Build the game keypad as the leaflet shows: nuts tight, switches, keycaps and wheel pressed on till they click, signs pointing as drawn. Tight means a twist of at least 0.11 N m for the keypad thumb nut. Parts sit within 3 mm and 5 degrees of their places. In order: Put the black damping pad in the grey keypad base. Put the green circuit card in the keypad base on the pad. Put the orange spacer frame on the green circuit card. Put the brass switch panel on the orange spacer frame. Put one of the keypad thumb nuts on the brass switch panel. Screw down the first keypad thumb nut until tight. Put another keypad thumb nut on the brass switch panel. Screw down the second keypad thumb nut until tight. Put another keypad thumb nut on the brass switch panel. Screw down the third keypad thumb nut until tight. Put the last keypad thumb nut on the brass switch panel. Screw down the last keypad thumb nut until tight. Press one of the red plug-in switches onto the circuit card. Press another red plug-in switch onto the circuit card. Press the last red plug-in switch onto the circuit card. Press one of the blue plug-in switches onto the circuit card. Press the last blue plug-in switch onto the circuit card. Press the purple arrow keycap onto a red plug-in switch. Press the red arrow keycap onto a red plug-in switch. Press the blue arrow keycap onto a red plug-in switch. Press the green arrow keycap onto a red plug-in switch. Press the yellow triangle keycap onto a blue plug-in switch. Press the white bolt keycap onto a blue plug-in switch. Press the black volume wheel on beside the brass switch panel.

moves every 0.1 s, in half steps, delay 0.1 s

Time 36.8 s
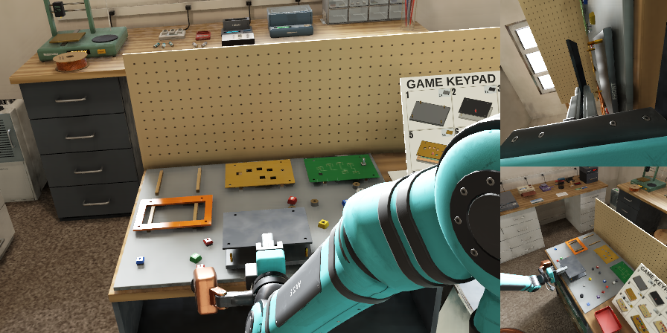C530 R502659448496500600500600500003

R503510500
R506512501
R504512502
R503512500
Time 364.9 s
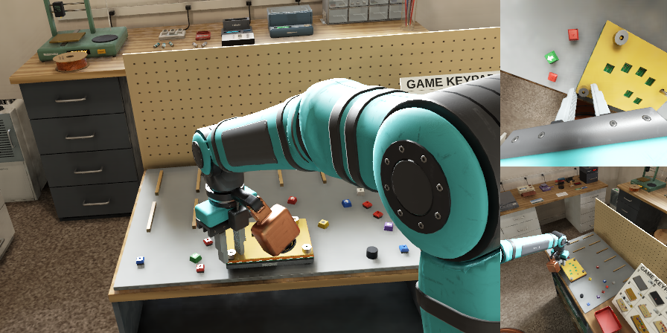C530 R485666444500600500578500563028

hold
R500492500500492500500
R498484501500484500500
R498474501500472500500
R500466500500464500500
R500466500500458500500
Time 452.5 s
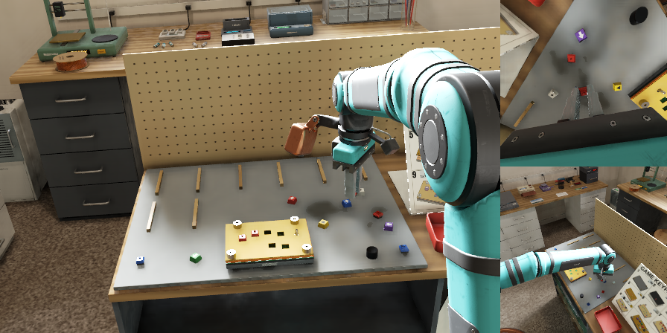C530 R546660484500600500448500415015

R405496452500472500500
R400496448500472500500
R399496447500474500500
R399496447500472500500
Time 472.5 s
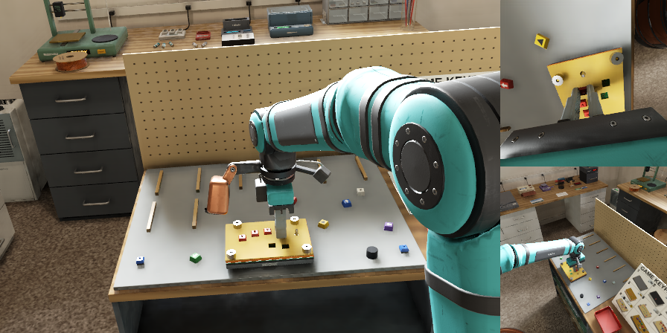C530 R509666461500600500505500400014

hold
R499506498500500500509
R499504498
R499502498
hold
R499500498
R498498497
R499496498
R499494498
R499492498
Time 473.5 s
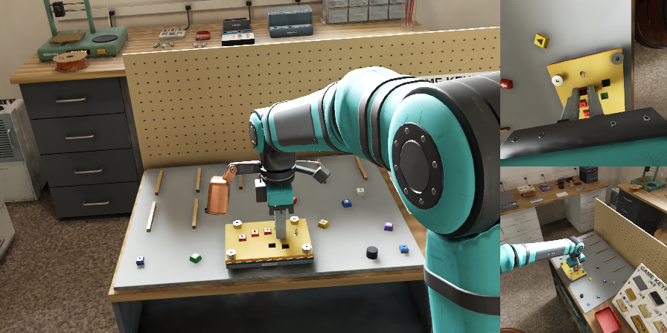C530 R509666461500600500505500400015

R499490498
R499490498501500502500
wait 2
R500494497
R500498497500500500497
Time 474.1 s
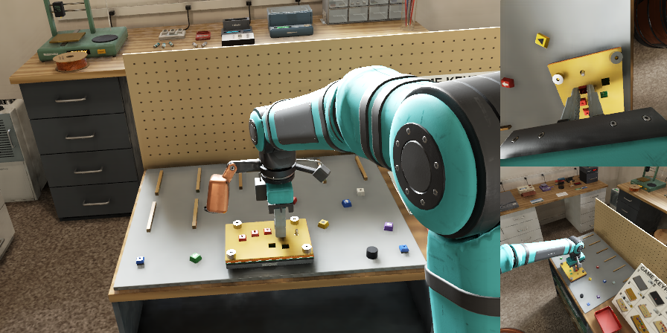C530 R509665461500600500505500400014

hold
hold
hold
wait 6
R500500497500500500508
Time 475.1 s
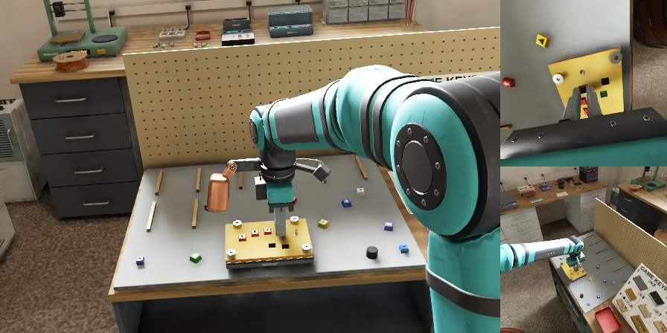C530 R509665461500600501505501400012

hold
hold
hold
R500494500
R500488500
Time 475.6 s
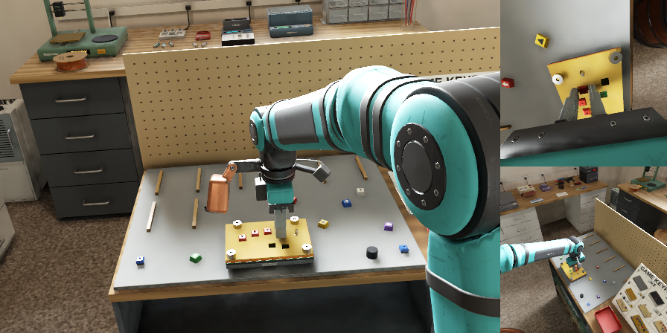C530 R509665461500600500505500400020

R500480500500500500507
R499474498
R502472496
R508480494
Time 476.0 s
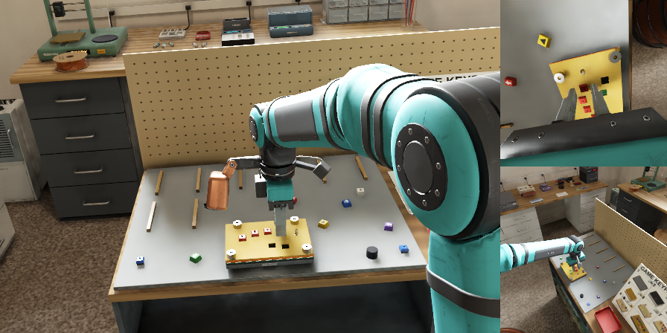C530 R509663461500600500505500400027

R520488493
R534494493
R549494490
R561496486
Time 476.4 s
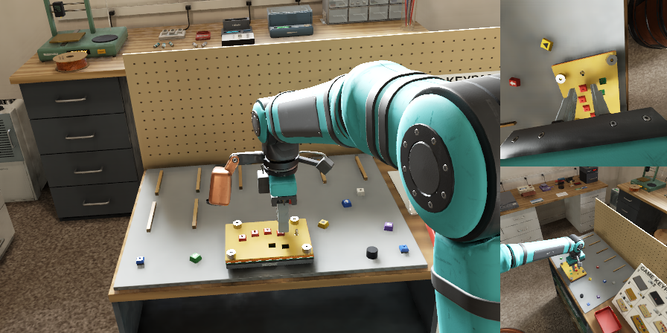C530 R512661460500600500505500400027

R572496484
R583496483
R596498483
R607496481
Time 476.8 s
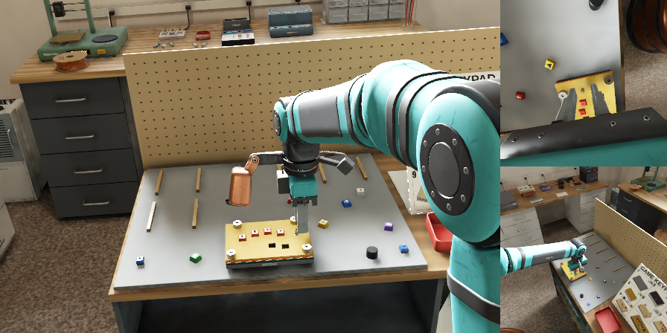C530 R523661458499600500505500400027

R612494482
R614496481
R611498480
R608500480
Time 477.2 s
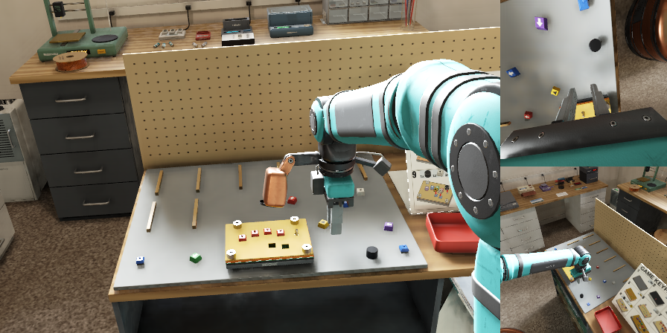C530 R539661456499600500505500400027

R604502478
R597502481
R588502482
R576500483
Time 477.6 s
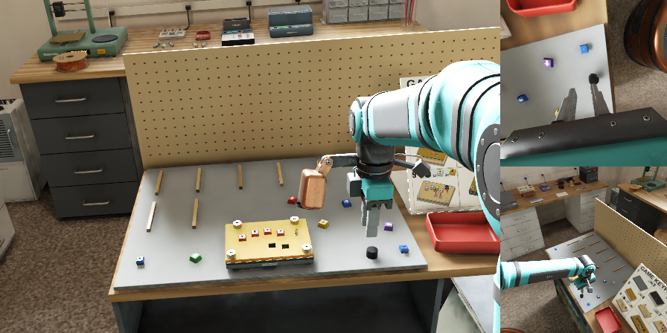C530 R555661453499600500505500400027

R563500485
R550502487
R537508491
R527520490
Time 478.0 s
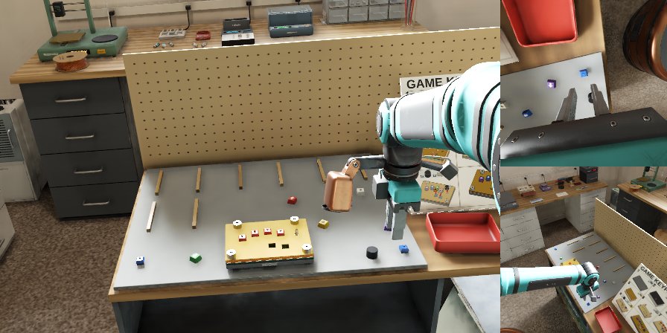C530 R564662451499600500505500400027

R519528492
R513530494
R508524494
hold
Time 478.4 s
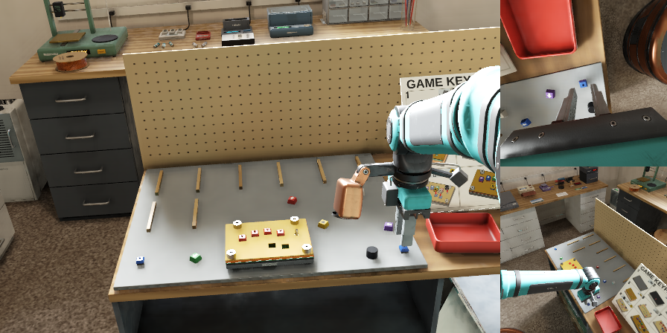C530 R568666450500600500505500400027

R500506497
hold
hold
hold
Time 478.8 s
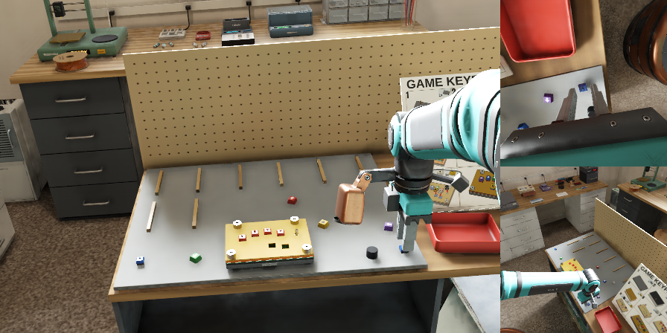C530 R569668450500600500505500400027

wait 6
R500500500
R500502500
R500508503
R500512503
R500514503
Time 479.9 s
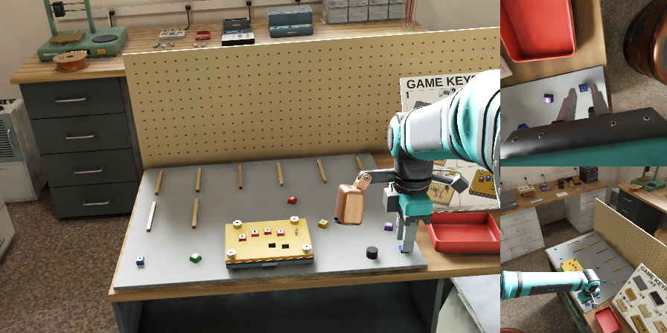C530 R569669450500600500505500400027

R500512500
hold
hold
hold
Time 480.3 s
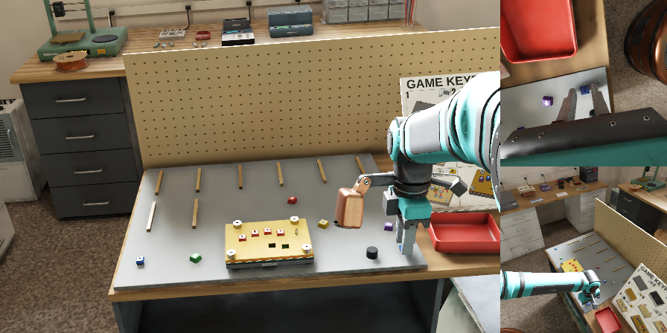C530 R569671451500600500505500400027

R499498498500500500493
hold
R499498498500500500493
hold
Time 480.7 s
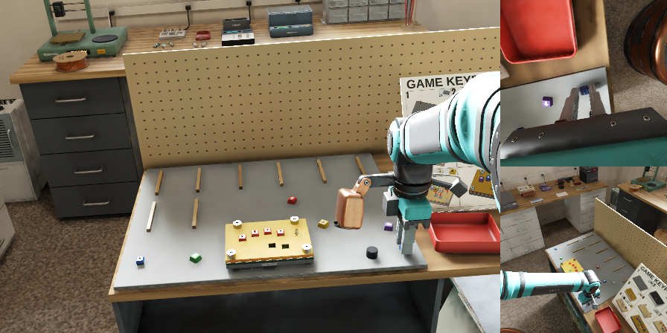C530 R569671451500600500505500400020

R499498498500500500494
hold
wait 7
R499490498
R499480498
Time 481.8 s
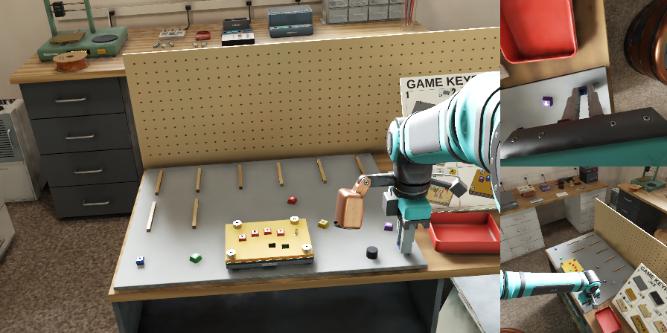C530 R569671451500600500505500400015

R499464498
R499452496
R499446496
R499450496
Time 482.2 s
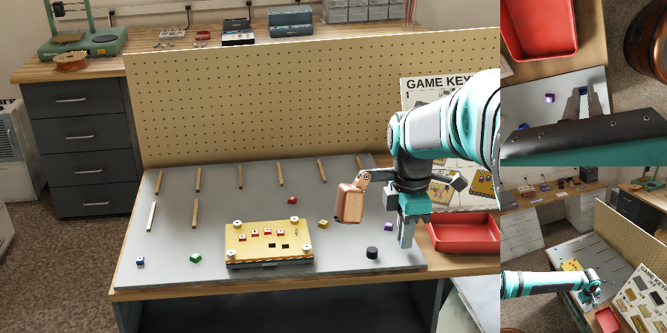C530 R569666451500600500505500400015

R497462495
R490476497
R482488498
R469494498
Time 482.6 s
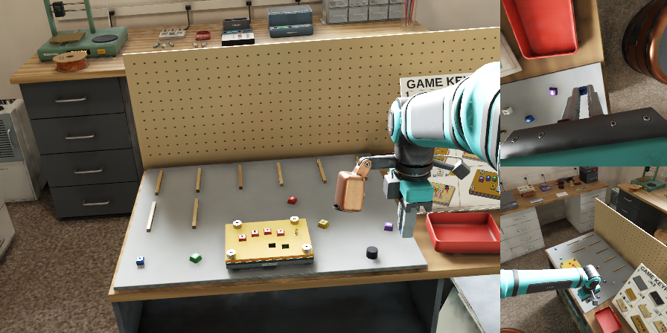C530 R568661450500600500505500400015

R454494498
R441492500
R428492502
R419494503
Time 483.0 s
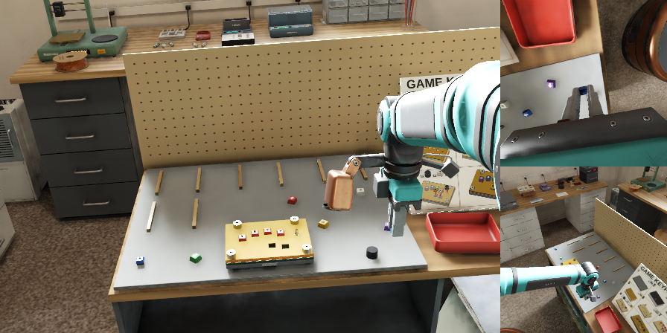C530 R563660450500600500505500400015

R409496503
R405496501
R398496498
R394496496
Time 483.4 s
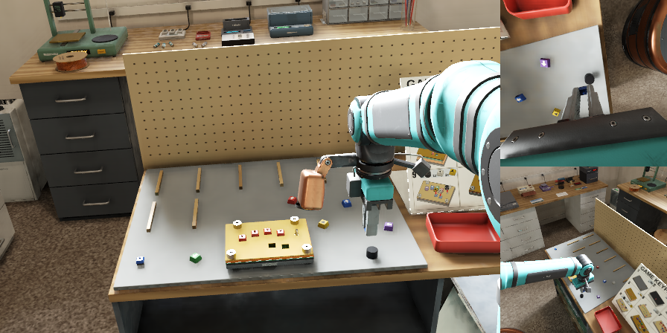C530 R550660451500600500505500400015

R390496497
R390496500
R391498499
R394500499
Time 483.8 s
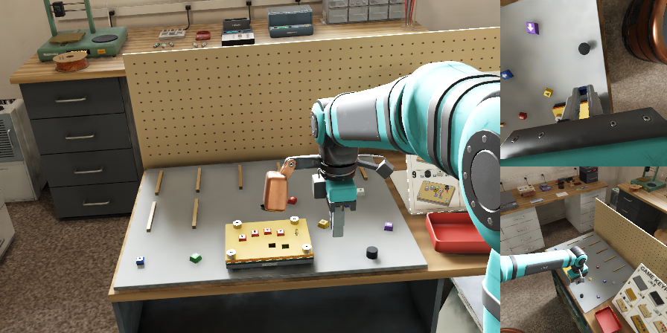C530 R531660451500600500505500400015

R401500499
R408500499
R420498498
R429496496
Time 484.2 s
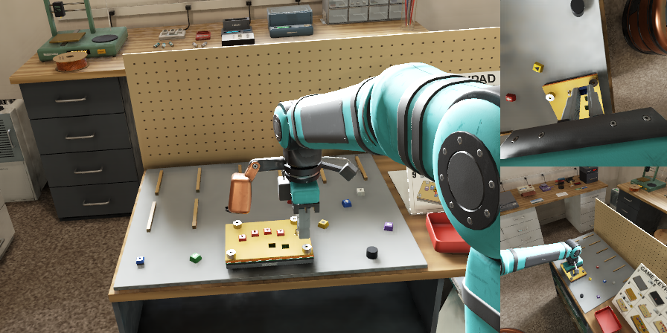C530 R516660451500600500505500400015

R442496497
R452498497
R464508498
R473518500
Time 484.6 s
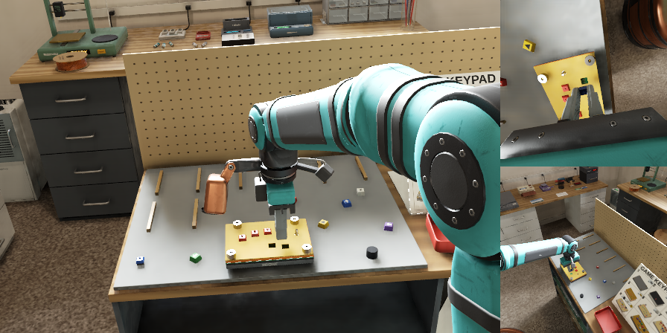C530 R507660451500600500505500400015

R483522500
R487522499
R493514497
hold
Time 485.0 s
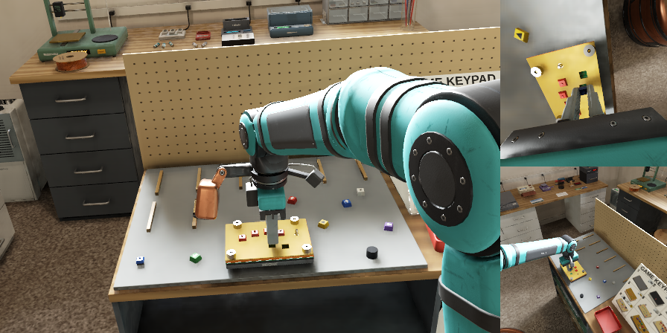C530 R504663451500600500505500400015

hold
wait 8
R502500499
hold
R503502500
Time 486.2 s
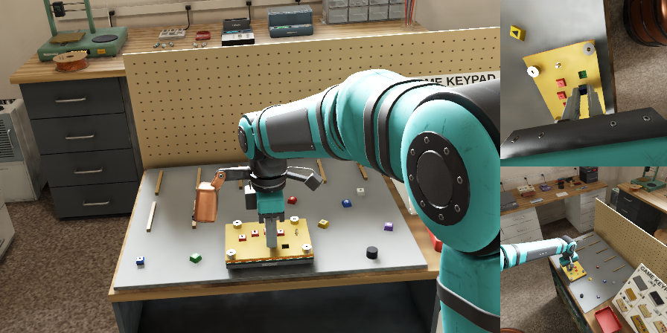C530 R504664451500600500505500400015

R501502502
R501504502
R500506500
R500506500
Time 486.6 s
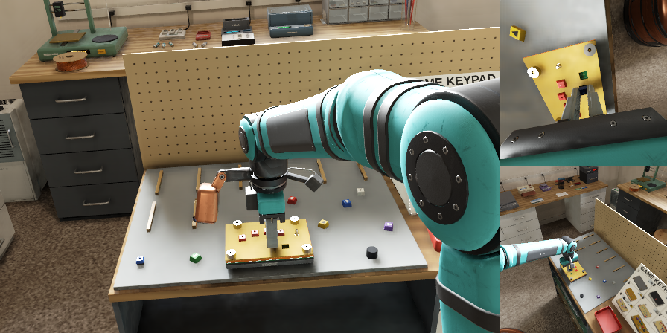C530 R504665452500600500505500400015

R500506497
R499506498
R502508499
R500508500
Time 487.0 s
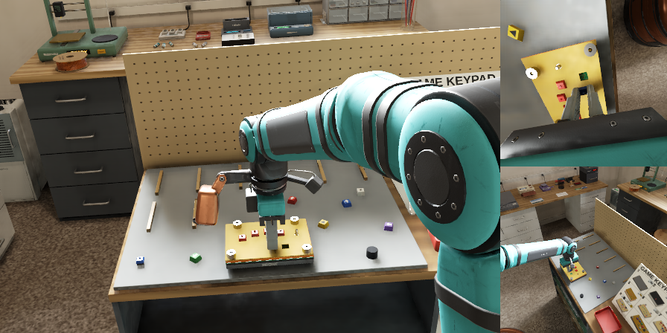C530 R504666452500600500505500400015

R499508498
R499508498
hold
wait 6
R499508498500500500509
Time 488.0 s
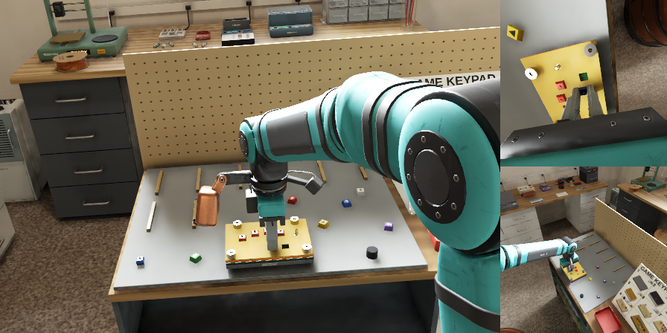C530 R504666452500600500505500400015

hold
R500504500500500500509
R500502500
R500500500
hold
